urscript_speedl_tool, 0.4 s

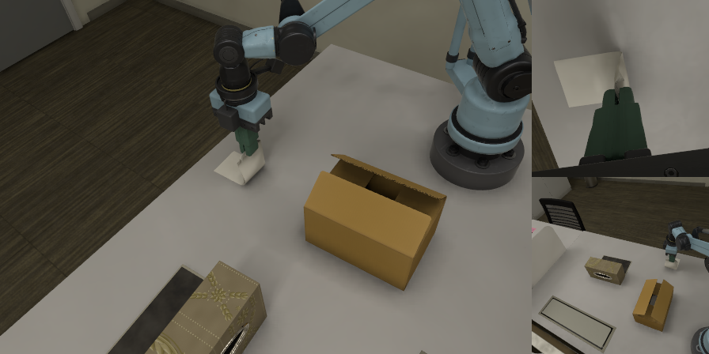R -89 584 590, 1 100 -1, 82 -1 -57, 2. Camera 1415, -7 75 66, 100 10 0

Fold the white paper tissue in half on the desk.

speedl(in_tool([0.000, -0.095, 0.038, -0.45, -0.01, 0.03]), a=5)
rq_move(255)
